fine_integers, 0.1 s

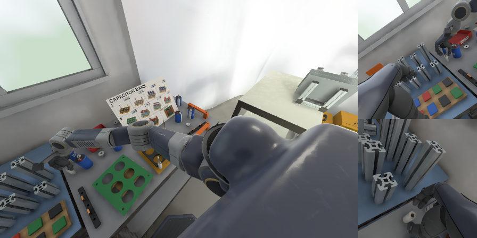R 658 128 65, -8 11 -99, 84 55 0, 35, tips 15 22 125, 23 72 125, 6 72 126, -10 40 66, -22 39 59. L 403 322 243, 13 -16 -98, -98 10 -15, 96, tips 15 12 123, 21 -106 124, 4 -106 125, -13 -107 122, -28 -104 102. Base. Head -48 45. Camera 88 -58 642, 48 -53 -70, -74 -67 0
65784,12847,6488,-14338,-26569,-946,3543,1479,2162,12455,2329,7175,12549,649,7235,12558,-975,3989,6598,-2166,3866,5930,40291,32162,24312,20755,-23235,3295,9600,1503,1197,12309,2110,-10566,12423,399,-10620,12530,-1255,-10691,12154,-2815,-10437,10222,0,0,0,-8337,7806

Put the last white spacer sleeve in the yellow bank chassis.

65968,12810,4691,-14341,-26574,-962,3532,1491,2213,12457,2327,7128,12547,675,7261,12554,-976,3992,6612,-2148,3866,5932,40305,32156,24308,20754,-23234,3295,9600,1501,1196,12309,2111,-10564,12424,400,-10618,12530,-1256,-10691,12154,-2816,-10435,10223,13,6,-4,-8337,7806
